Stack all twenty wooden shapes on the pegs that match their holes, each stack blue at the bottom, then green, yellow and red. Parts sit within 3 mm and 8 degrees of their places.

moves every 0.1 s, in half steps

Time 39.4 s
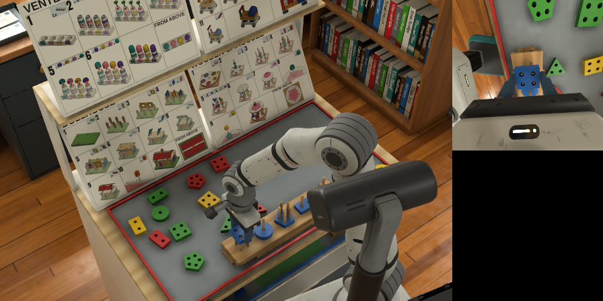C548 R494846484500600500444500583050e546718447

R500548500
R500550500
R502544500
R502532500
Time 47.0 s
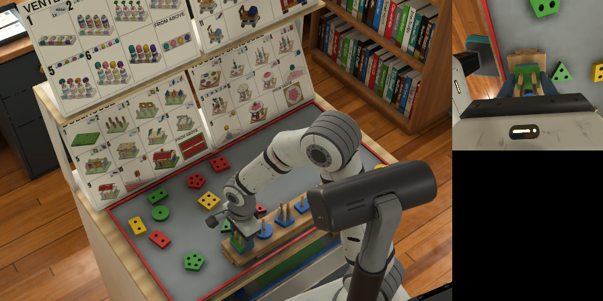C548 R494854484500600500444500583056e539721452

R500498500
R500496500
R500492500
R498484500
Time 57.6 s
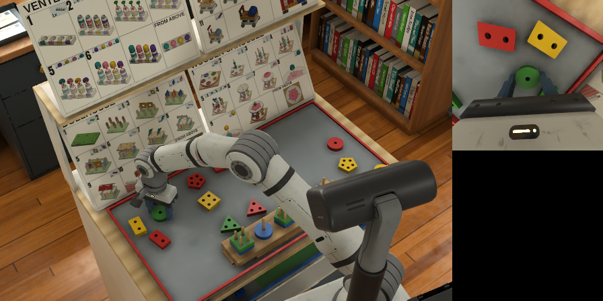C548 R435863516500600500410500543051e502754474

R504466500
R512444498
R534422491500506500500
R558410483500514498500
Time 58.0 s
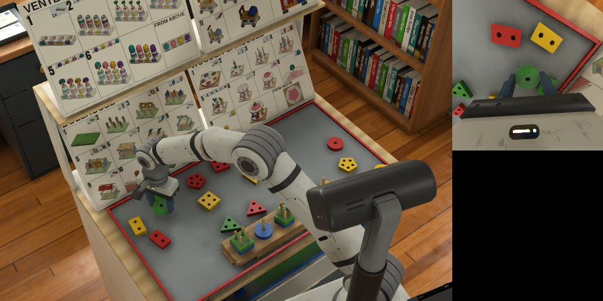C548 R438852515500600500411500545051e507747471

R584420474500520498500
R601442470500526500500
R613466466500528500500
R619482462500528498500
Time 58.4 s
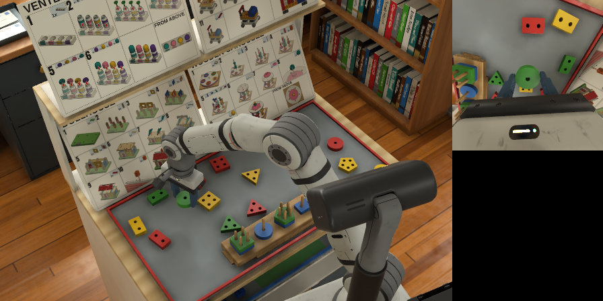C548 R459839509499600500420499560051e524731463

R623492462498528498500
R625498464498528498500
R625502464500528498500
R623504462500526498500
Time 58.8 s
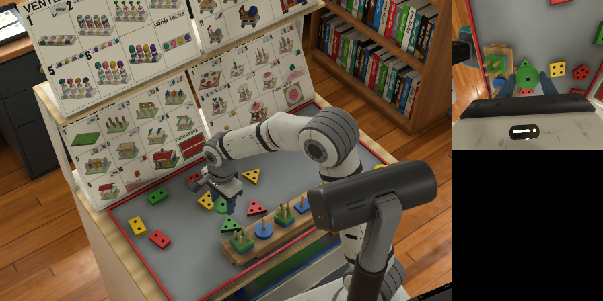C548 R485838502499600500434499575051e541721455

R617506464500522498500
R605508470500516498500
R576512479
R544512487
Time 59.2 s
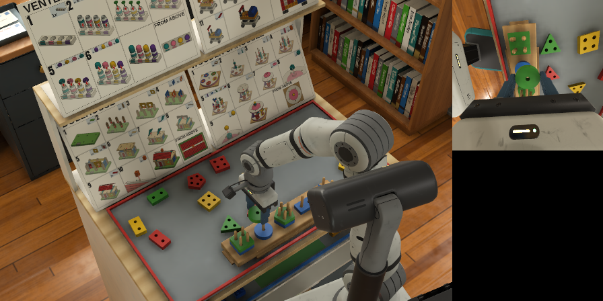C548 R507840495500600500443499582051e553716447

R520508496
hold
hold
hold
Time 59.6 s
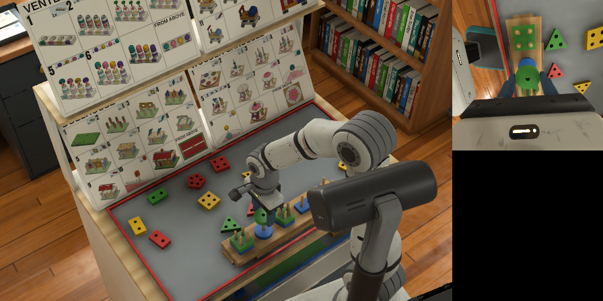C548 R509841495500600500443500582051e554716447

R500506500
R500512498
R500516498
R500518500
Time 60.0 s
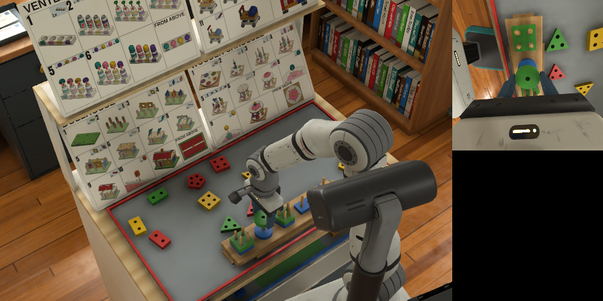C548 R509844494501600500443500582051e553716448

R502526500
R500536500500502502500
R500540500
R500536500500500500500
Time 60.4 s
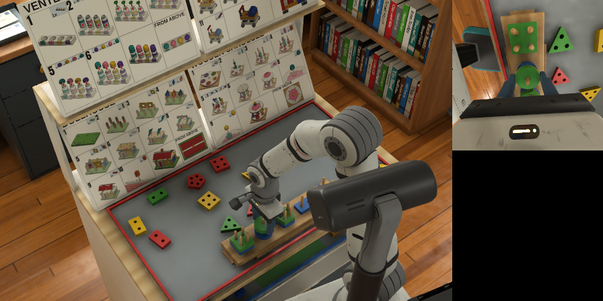C548 R510851494500600500444500583051e549718453

R500526500
R500516500
hold
hold
R500500500
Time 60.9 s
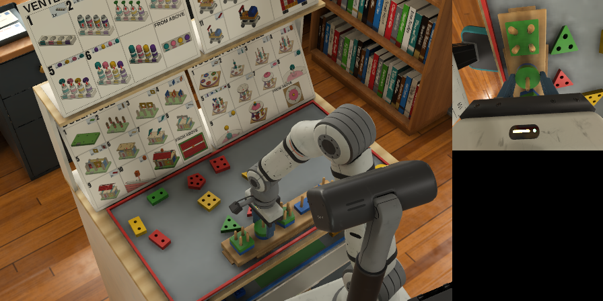C548 R510854494500600500443500582051e546719455

hold
R500500500500500500514
R500498500500500500511
hold
R500498500
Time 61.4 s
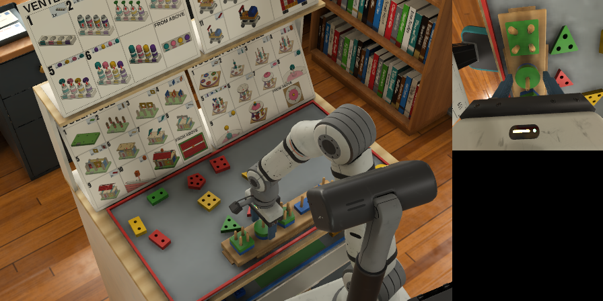C548 R510854494500600500443500582062e546719455

R500496500
R500492500
R500486500
R500464500
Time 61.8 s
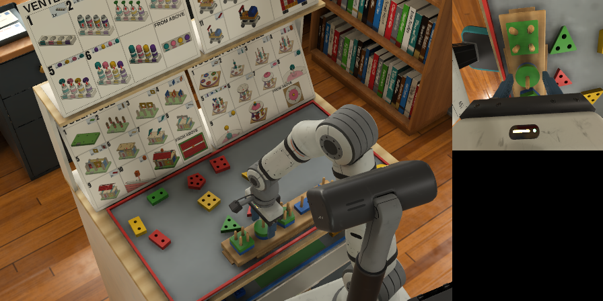C548 R510853495500600500443500582062e547719454

R496444500
R478438510
R452446523500500500484
R419468539498498500500
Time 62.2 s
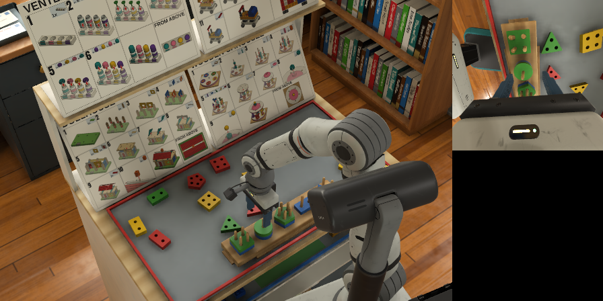C548 R505840497500600500443499582062e551717449

R395488552
R383500558500498500500
R383500558500496500500
R385498558
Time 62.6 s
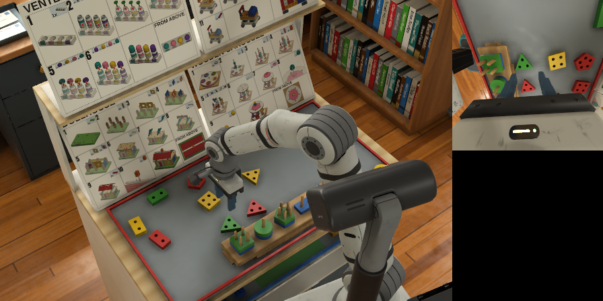C548 R481839508501600500442501581046e536724460

R383500560
R383502558502498502500
R383502556502496502500
R385510556
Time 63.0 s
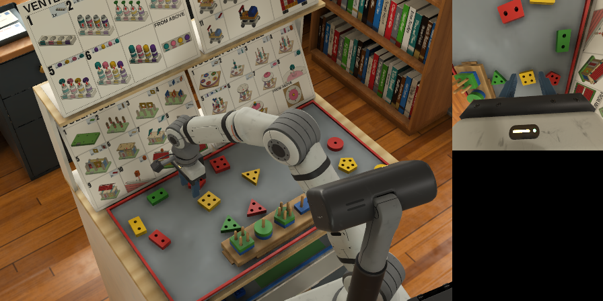C548 R456839520500600500440500580046e520736470

R387524556500498502500
R401546550
R419560537
R452558523502498500500
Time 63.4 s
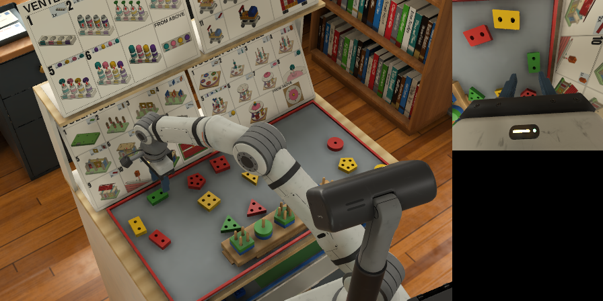C548 R434847530500600499439501580046e504756479

R480544510
R496522504
R500506502
hold
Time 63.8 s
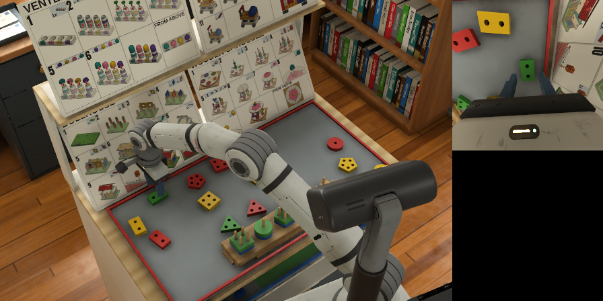C548 R432853532501600500439500579046e501761480

hold
hold
hold
R500526500
R502552500
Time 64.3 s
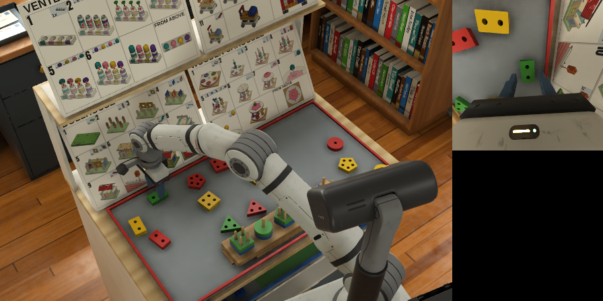C548 R432857532500600500439500579046e501761481

R500552500
R500532502500500502484
R500514500
R502508500
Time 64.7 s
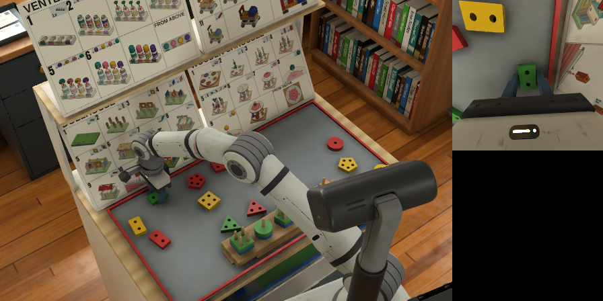C548 R432863532500600500439500579034e500764482

R500502500
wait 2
R500500500
R500496500
R502486500
R506462498
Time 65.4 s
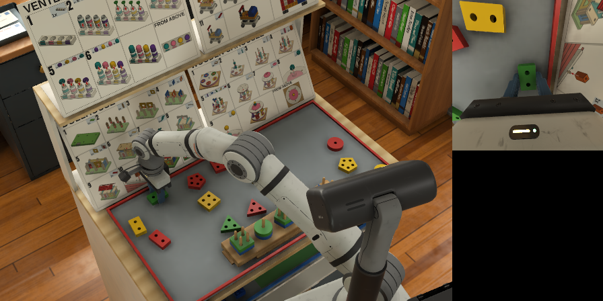C548 R432862532500600500439500579034e500764482

R514438498
R538416493500502498500
R564406489
R594418484
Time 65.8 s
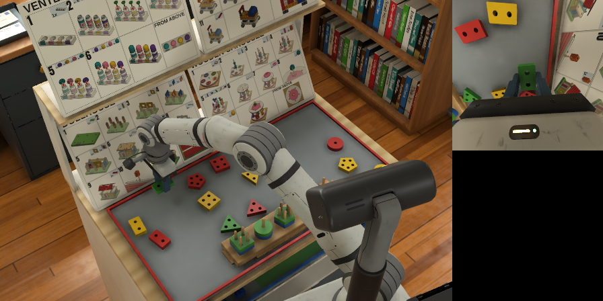C548 R440846531500600501439500580034e508751478

R614442480498502500500
R626468480
R630484480500502498500
R632496480500502498500
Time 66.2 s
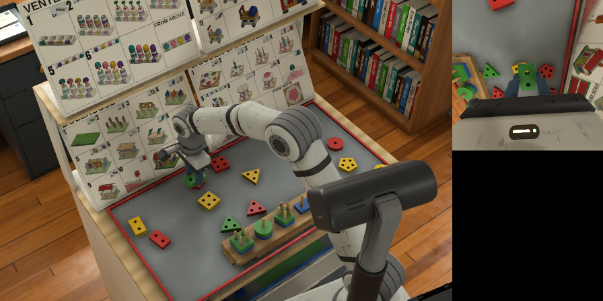C548 R465838527499600500441499580034e525734471

R632500480
R632500480500502498500
R632500480500502498500
R632500480500502500500
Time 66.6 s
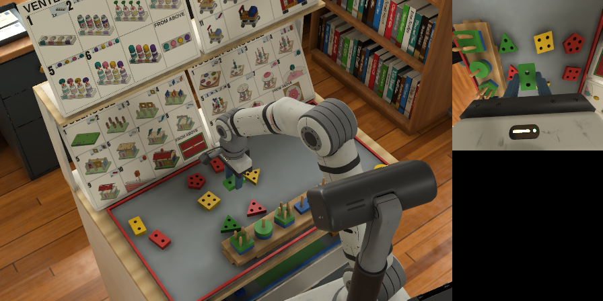C548 R494838523500600500442500581034e541724465

R632500480500502500500
R632500480500502498500
R630502480
R626506482500502498500
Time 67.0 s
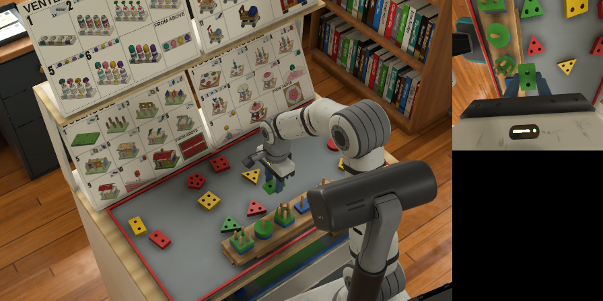C548 R522838519499600500443499582034e555718457

R614508482
R584512486
R550514493
R522510500
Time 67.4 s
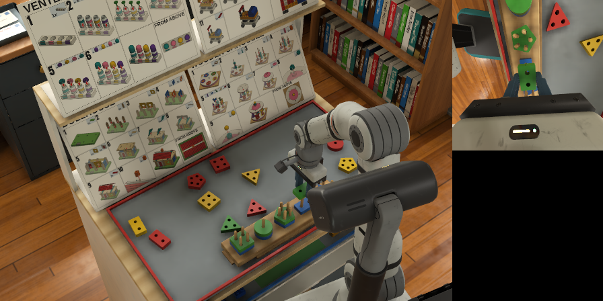C548 R540840516499600500443499582034e562716453

R508504500
hold
hold
R500506500
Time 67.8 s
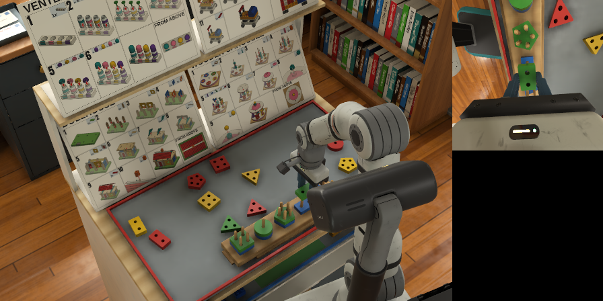C548 R541841516500600500443500582034e562716453

R500516500
R500524502
R500528502
R500540500
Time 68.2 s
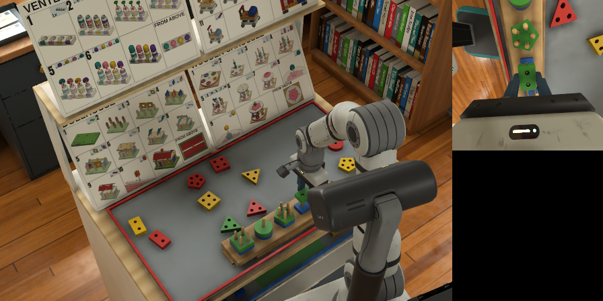C548 R541846516500600500443500582034e561717457

R502548498
R500542498
R500526500
R500510500
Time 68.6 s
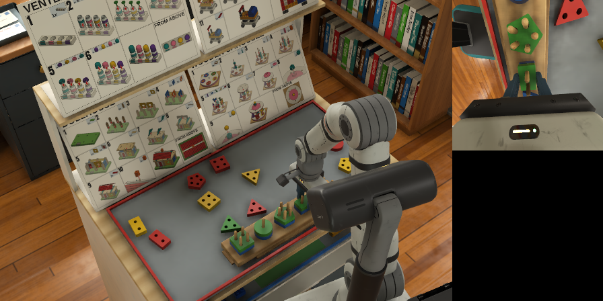C548 R541854516500600500443500582034e558720464

hold
hold
R500498500500500500514
R498498500500500500510
R498496500
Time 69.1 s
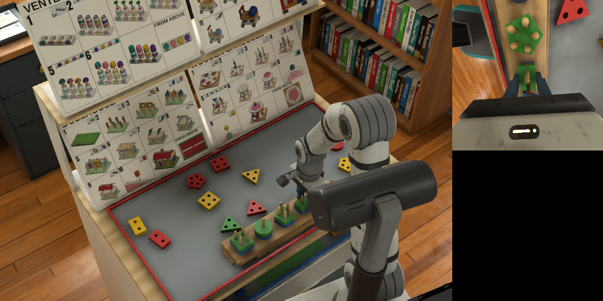C548 R541854516500600500443500582034e558720464

R500496500
R500492500
R500486500
R496470498
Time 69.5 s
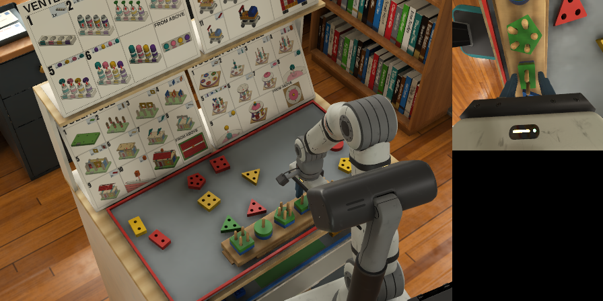C548 R541852516500600500443500582044e559719463

R488454498500506500500
R460442493500524500500
R430444485498542500522
R414462480498558500500
